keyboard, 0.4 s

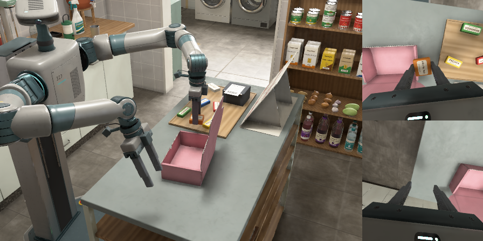R -103 811 973, 33 94 -11, 29 0 96, 75. L 54 854 1407, 0 100 1, 20 -1 98, 54. Base. Camera 992, -1 52 85, 100 1 0

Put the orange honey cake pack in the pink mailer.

R> f1 s1 L> a18 f20 s98 e2 x10
